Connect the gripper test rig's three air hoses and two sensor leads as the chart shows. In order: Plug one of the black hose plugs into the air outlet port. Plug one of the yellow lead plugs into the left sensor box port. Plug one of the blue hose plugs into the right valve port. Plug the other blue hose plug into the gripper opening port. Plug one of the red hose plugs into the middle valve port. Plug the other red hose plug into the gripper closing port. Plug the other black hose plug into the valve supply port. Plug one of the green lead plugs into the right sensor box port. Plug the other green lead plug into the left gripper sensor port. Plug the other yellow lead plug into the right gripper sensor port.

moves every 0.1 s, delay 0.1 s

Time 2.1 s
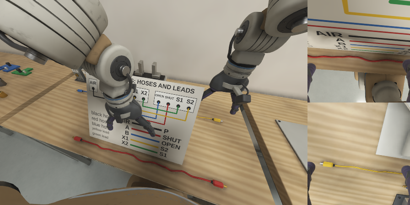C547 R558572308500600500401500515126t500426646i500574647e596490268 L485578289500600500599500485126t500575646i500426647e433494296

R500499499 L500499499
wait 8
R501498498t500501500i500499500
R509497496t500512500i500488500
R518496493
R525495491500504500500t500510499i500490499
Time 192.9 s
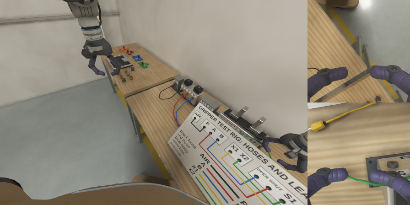C547 R631618281500600500465500594029t500477630i500523631e646536232 L454562347500600500400500503028t500523630i500478631e432489294

R506499497500512500500e499497498
R514500494500523500500e500495494
R517501493500528500500e501494493
R517501493500529499500e501498495
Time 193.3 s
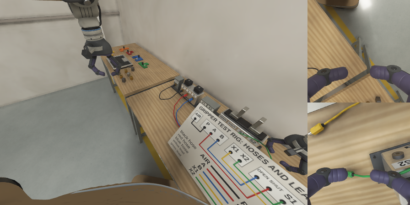C547 R635619279500600500486500599029t500477630i500523631e646535231 L454562347500600500400500503028t500523630i500478631e433489294

R517501494500529499500e501500495
R516503494500529500500
R515504496501528500500
R515506496500528499500
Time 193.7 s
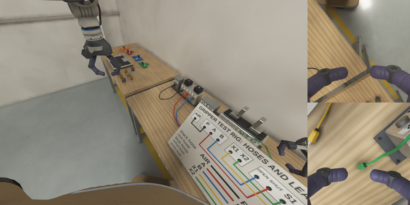C547 R642620277499600500528500596029t500477630i500523631e647535228 L454562347500600500400500503028t500523630i500478631e432489294

R514509496500528499500
R513510498500528499500
R512511499500528500500
R510512500501527500500
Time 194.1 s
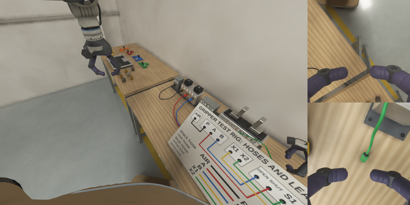C547 R649625277500600499565501576029t500477630i500523631e647536227 L454562347500600500400500503028t500523630i500478631e432489294

R510514500501520499500 L499499498
R510513500500513499500
R506507499500507499500
R501501499
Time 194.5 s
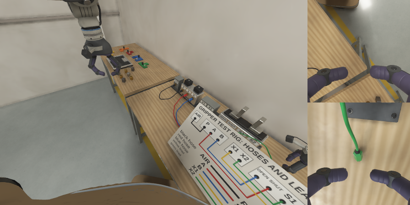C547 R654631277500600499583501556029t500477630i500523631e646538229 L454562347500600500400500503028t500523630i500478631e432489294

hold
hold
R498501497508500501500
R498504494516500503500
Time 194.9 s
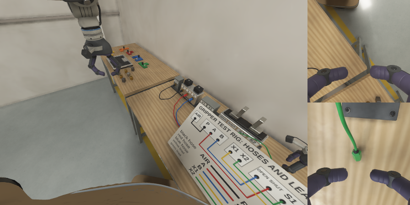C547 R654632277500600501583499555029t500477630i500523631e646538229 L454562347500600500400500503028t500523630i500478631e432489293

R499505492520500503500
R499505493521500503500
R499505494521500503500
R499505494521500504500
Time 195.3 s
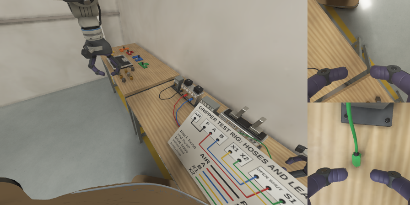C547 R653635276496596528584488553029t500477630i500523631e647540211 L454562347500600500400500503028t500523630i500478631e432489294

R499505493521500504500e491506465
R499505493521500504500e492506472
R499506494521500504500e496501486
R500506493520500504500e499498497
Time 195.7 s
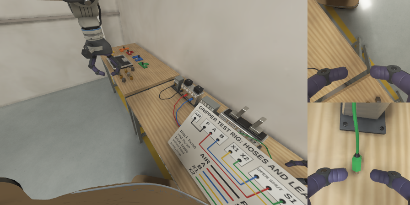C547 R653637274491583554585478548029t500477630i500523631e644542196 L454562347500600500400500503028t500523630i500478631e433489294

R499504494517500504500e502500506
R499503495514500503500e503503511
R501502495512500502500e507503523
R500500496510500502500e507504530
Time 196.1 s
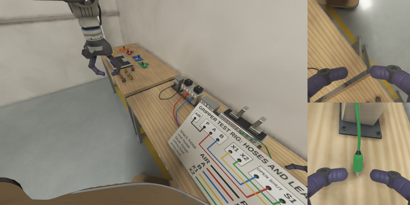C547 R654639273487569572587473542029t500477630i500523631e644542197 L454562347500600500400500503028t500523630i500478631e433489294

R496500498
hold
hold
hold
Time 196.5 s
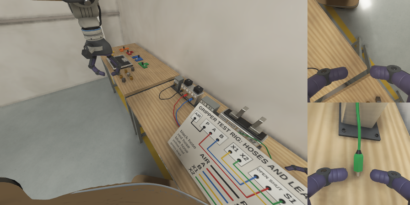C547 R653640273486564576587472540029t500477630i500523631e646543205 L454562347500600500400500503028t500523630i500478631e432489294

R498502505
R497507510499500499500
R496510513
R496510512t500501500i500499500
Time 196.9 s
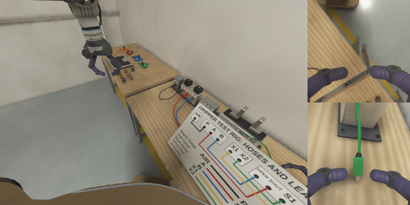C547 R653642276486564575587472541029t500477630i500523631e646544208 L454562348500600500400500503028t500523630i500478631e432489294

R497507510t500503499i500496499e499510513
R498504506t500502500i500497500
R499502502t500503499i500496498
R499499502t500499500i500499500
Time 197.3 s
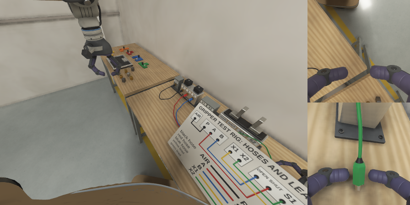C547 R652646279486564575587472541024t500479630i500520630e646548214 L454562347500600500400500503028t500523630i500478631e432489294

R498499501t500500501
Rt500499501i500501501
hold
R499498499t500505500i500495501
Ri500495500
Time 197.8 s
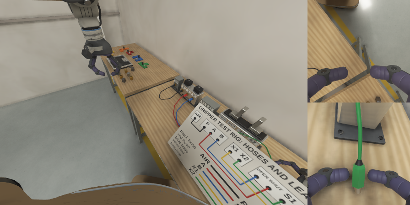C547 R652646280486564575587471541024t500479630i500520630e646548215 L454562347500600500400500503028t500523630i500478631e432489294

Rt500505500i500495500
Rt500503500i500495500
Rt500503500i500495500
Rt500502498i500494497
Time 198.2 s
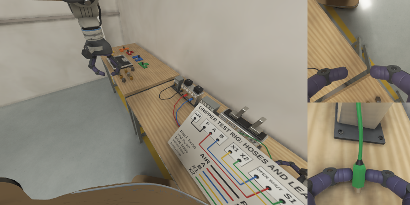C547 R652646280486564575587472541014t500485631i500515631e646548215 L454562347500600500400500503028t500523630i500478631e432489294

Rt500509492i500483488
Rt500516487i500474479
Rt500518487i500473479
Rt500518489i500473481
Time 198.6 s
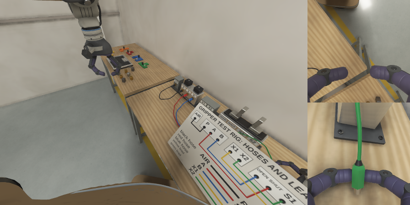C547 R652646280486564575587472541009t500486628i500512629e646548215 L454562347500600500400500503028t500523630i500478631e432489294

hold
hold
hold
hold
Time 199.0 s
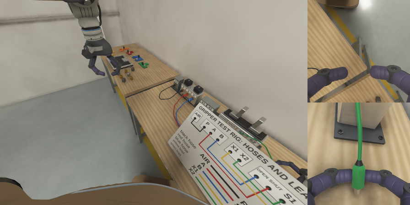C547 R652646280486564575587472541009t500487628i500512629e646548215 L454562347500600500400500503028t500523630i500478631e432489294

hold
R500498499
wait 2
R499498499
hold
R499497498
R497489495500499499500
R493480492498497498500
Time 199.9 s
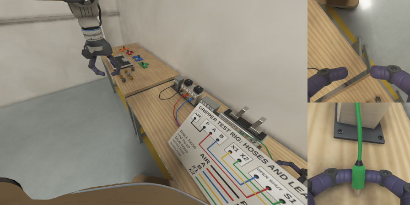C547 R652646280486564575587472541009t500487628i500512629e646548214 L454562347500600500400500503028t500523630i500478631e432489294

R486474489495489496500e497474468 Le504501501
R479471487492480493500
R472474488490475491500
R466480490490474490500
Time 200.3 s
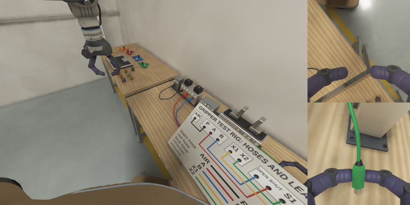C547 R647637275480570568578469555009t500487628i500512629e645538202 L454562347500600500400500503028t500523630i500478631e432489294

R463487490491474489500
R462490491492475488500
R461491495493475488500
R460492499494474487500
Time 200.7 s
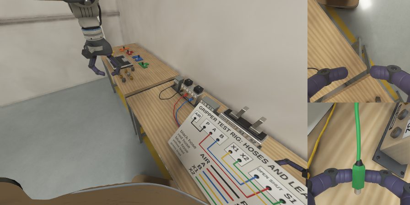C547 R632631271471582550548467582009t500487628i500512629e644532198 L454562347500600500400500503028t500523630i500478631e433489294

R461493507496475487500
R463494515497475487500
R467496524498475486500
R473497529500476486500
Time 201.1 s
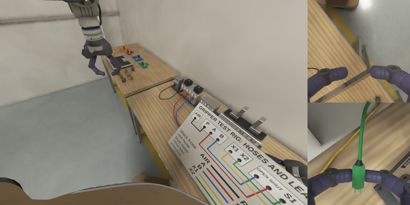C547 R616629274473590534508467594009t500487628i500512629e646535204 L454562347500600500400500503028t500523630i500478631e433489294

R477498532501476486500
R480499534502476486500
R488503537503478488500
R496507538503482490500
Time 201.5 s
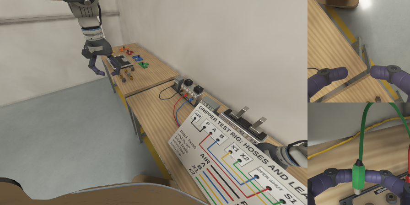C547 R607629287481594527468468589009t500487628i500512629e647545224 L454562347500600500400500503028t500523630i500478631e433489294

R506512537502490494500
R513514533e492509526
R514514525
R512512517
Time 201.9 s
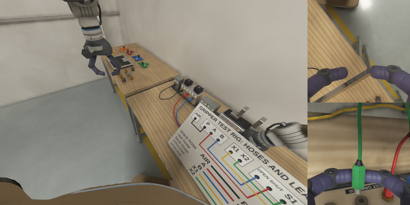C547 R609634303484595526450469581009t500487628i500512629e643551238 L454562347500600500400500503028t500523630i500478631e433489293

R506507508
hold
hold
hold
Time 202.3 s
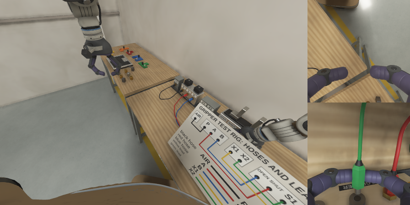C547 R612638307484595527450469581009t500487628i500512629e642553241 L454562347500600500400500503028t500523630i500478631e432489293

R502498500500500500500
R504498502499499501500
R504498502
R502498501
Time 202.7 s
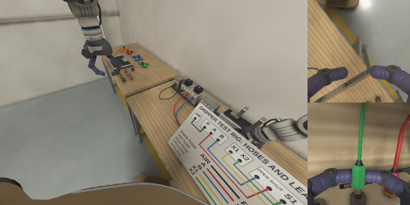C547 R613638308484595526450469581009t500487628i500512629e642553242 L454562347500600500400500503028t500523630i500478631e433489293

R502498501
R502498501
R502498501
R503498501
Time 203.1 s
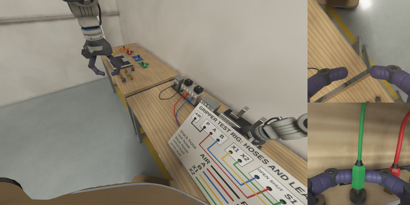C547 R615638309483595526450469581009t500487628i500512629e642553242 L454562347500600500400500503028t500523630i500478631e433489293

R504498502
R505498502
R506498503
R506498503
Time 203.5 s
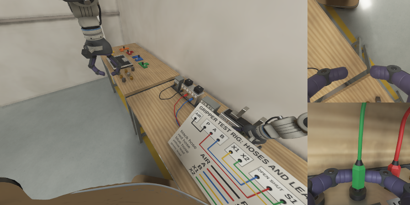C547 R616638310483595526450469581009t500487628i500512629e642553243 L454562347500600500400500503028t500523630i500478631e433489293

R507498504
R509498504
R509498505
R507498504
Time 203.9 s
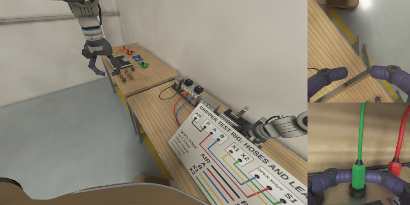C547 R618638311484595526450470581009t500487629i500512629e642553244 L454562347500600500400500503028t500523630i500478631e434489294

R507498503
hold
R504498501
R502498500
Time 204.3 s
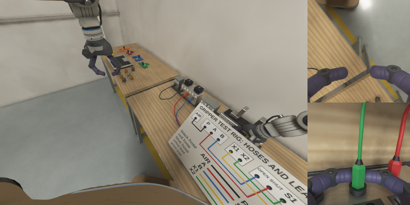C547 R618638311483595525449470581009t500487629i500512629e642553244 L454562348501600500400501503028t500523630i500478631e434489294

R500498499t500518488i500472480
R498498498
hold
hold
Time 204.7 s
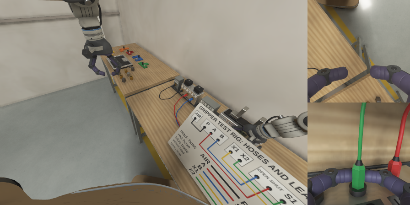C547 R617638310484595526450469581009t500487629i500512629e641553243 L454562347500600500400500503028t500523630i500478631e433489294

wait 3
R498498498
hold
hold
R498498497
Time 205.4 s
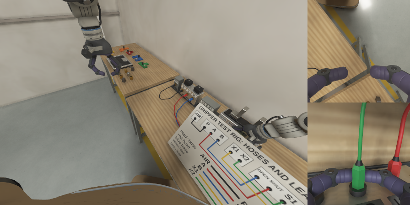C547 R617638310484595526450469581009t500487629i500512629e641553242 L454562347500600500400500503028t500523630i500478631e432489293

R497498497
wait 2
Rt500509495i500484491
Rt500499500i500499500
Rt500498500i500501500
Rt500496500i500503500
Rt500493501i500507500
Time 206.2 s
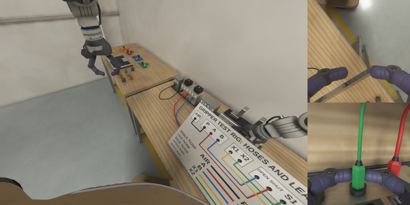C547 R617638310484595526450469581012t500485629i500514630e641553242 L454562347500600500400500503028t500523630i500478631e432489293

Rt500493500i500508500
Rt500497500i500506500
Ri500502500
hold
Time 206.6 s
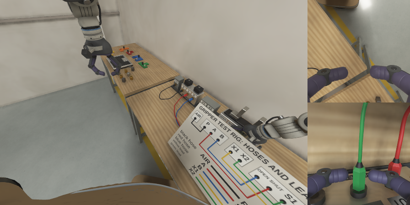C547 R617638310484595526450469581027t500478629i500521630e641553242 L454562347500600500400500503028t500523630i500478631e433489293

hold
R499493497
R499482493
R500471485500501500500
R501464475500502500500
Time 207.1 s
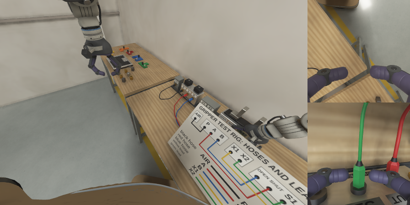C547 R617635309484595526450469581026t500478629i500521630e642551241 L454562347500600500400500503028t500523630i500478631e432489293

R503466468498508500500t500499500i500501500
R504476464496519499500
R505486463494526498500
R506491461493529498500
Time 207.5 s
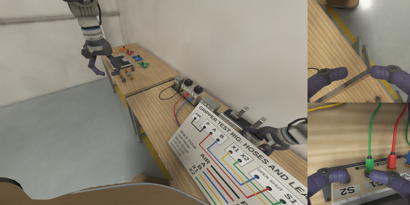C547 R618622297488596526461471588027t500478629i500522630e646545230 L454562347500600500400500503028t500523630i500478631e432489294

R507495462493529499500
R507498462493529500500
R506501462493529500500
R506504462493529501500
